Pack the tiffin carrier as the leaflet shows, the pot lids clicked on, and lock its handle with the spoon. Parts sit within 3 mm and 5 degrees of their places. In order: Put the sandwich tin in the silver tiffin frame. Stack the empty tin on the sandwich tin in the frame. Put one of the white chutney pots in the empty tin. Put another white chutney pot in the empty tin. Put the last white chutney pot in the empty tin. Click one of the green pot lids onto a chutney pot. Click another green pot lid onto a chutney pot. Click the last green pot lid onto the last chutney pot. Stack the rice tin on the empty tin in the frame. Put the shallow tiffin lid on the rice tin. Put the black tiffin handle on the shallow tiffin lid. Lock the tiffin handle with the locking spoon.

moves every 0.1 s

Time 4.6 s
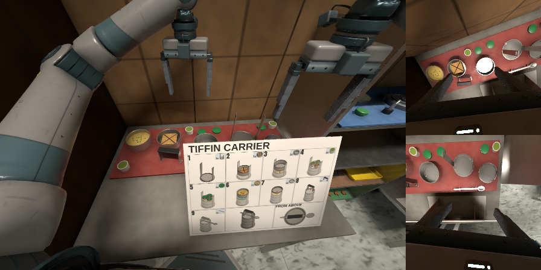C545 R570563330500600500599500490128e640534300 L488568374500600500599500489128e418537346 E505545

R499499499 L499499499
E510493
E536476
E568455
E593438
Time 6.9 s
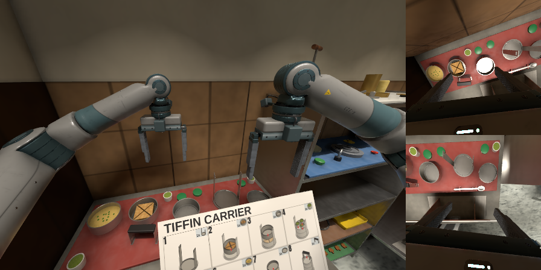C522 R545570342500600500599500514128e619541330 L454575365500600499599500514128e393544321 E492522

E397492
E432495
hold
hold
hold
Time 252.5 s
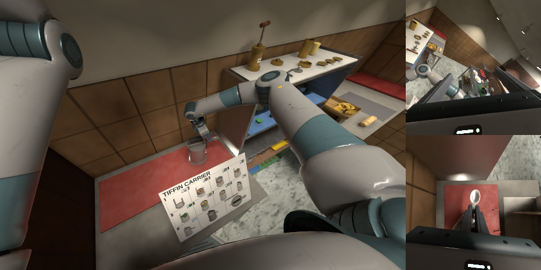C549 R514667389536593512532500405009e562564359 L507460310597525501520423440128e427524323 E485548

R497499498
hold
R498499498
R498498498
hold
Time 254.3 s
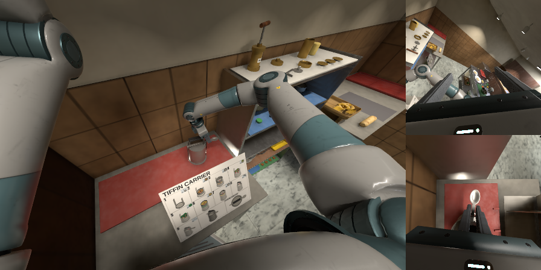C549 R512667389536593512532500405030e561565359 L507460310597525501520423440128e427524324 E485548

hold
hold
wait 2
R502499499
R505499501
R509498502
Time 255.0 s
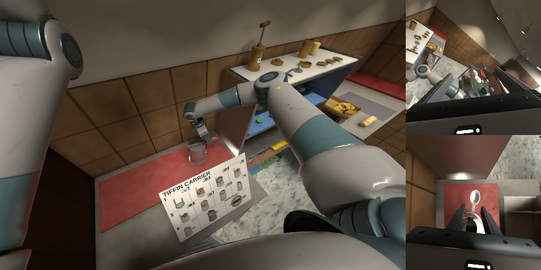C549 R513667389536593512532500405046e562565359 L507460310597525501520423440128e427524324 E485548

R512498503
R514499504
R514500504
R514501504
R514502503
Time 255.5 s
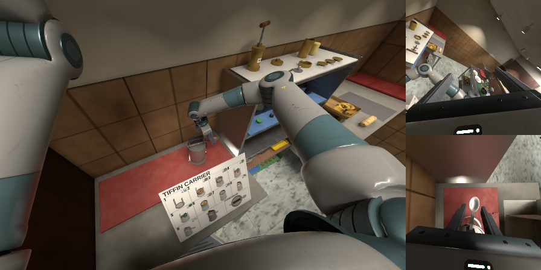C549 R518667391536593512532500405046e566564359 L507460310597525501520423440128e427524324 E485548

R512502503
R509502502
hold
hold
hold
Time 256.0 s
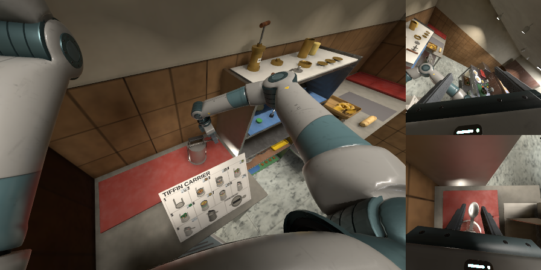C549 R522669392536593512532500405046e569565359 L507460310597525501520423440128e427524323 E485548

hold
hold
R500499498500500500497
hold
R500499498500500500497
hold
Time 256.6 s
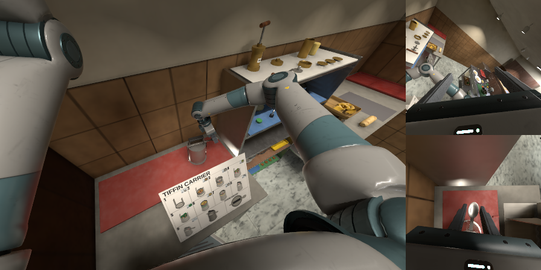C549 R522669392536593512532500405040e569565359 L507460310597525501520423440128e427524324 E485548

R500499499500500500497
hold
R500498499501500500497
hold
R500498499500500500497
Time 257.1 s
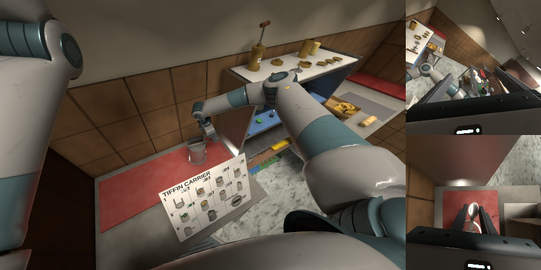C549 R522668392536593512532500405032e569565359 L507460310597525501520423440128e427524324 E485548

hold
R499499499500500500497
hold
R499499498500500500497
hold
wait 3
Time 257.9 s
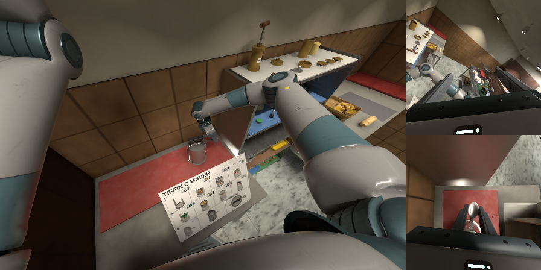C549 R522668392535593512532500405031e569565359 L507460310597525501520423440128e427524324 E485548

R499499499
R497499498
R496498498
R495498497
R495498497
R495499497
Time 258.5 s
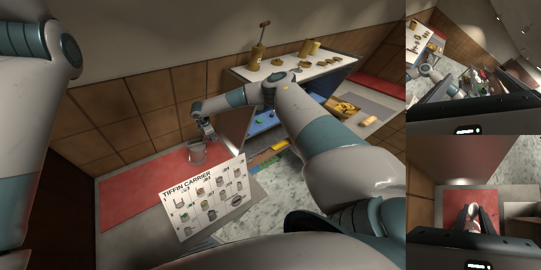C549 R521668392536593512532500405031e568565359 L507460310597525501520423440128e427524323 E485548

R495499497
R495499497
R494499497
R494498497
R494498498
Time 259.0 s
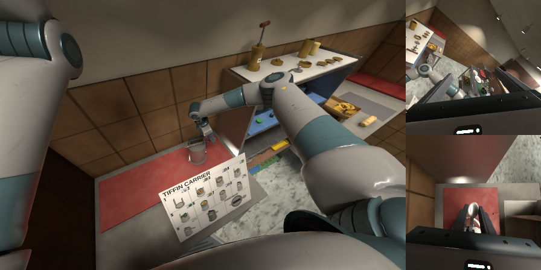C549 R518668391536593512532499405031e566565359 L507460310597525501520423440128e427524323 E485548

R495498498
R495498498
R496499497
R495499497
R496500497
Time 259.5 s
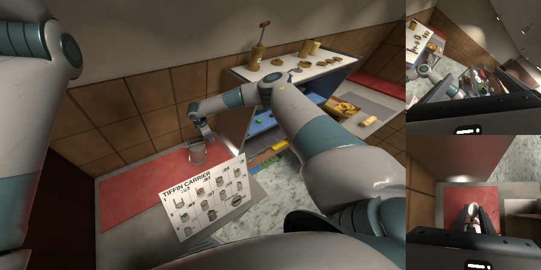C549 R516668390536593512532500405031e564565359 L507460310597525501520423440128e427524323 E485548

R496499497
hold
hold
hold
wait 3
R499499499501500500517
